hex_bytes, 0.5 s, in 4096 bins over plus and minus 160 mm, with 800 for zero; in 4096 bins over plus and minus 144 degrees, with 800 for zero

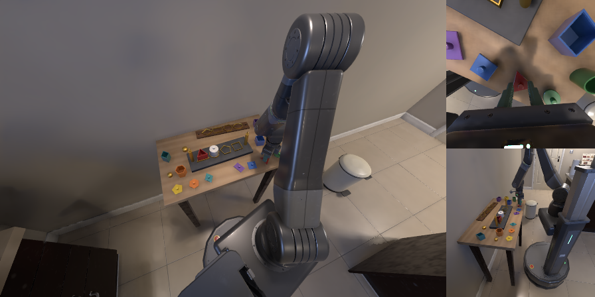R 235 669 453, 0 100 -1, 58 1 81, 30. Base. Head 54 52. Camera 1519, 0 79 61, 100 0 0

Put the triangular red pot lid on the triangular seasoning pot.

8067FE8407FC8027FFFFF800800800800800
